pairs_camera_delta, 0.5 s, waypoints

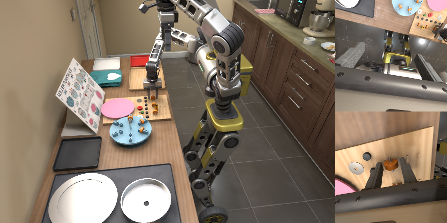R -93 -92 1580, 0 80 60, 99 -7 10, 38. L -7 -273 979, 0 80 60, -13 -60 79, 110. Base. Camera 921, 0 -80 -60

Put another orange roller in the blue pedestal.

R: position x=-1 y=+2 z=+1 rotation rx=-0.1 ry=-0.1 rz=+0.2 grip=-5 | L: position x=+0 y=+0 z=+0 | base forward=+0 left=+0 turn_left=+0.0
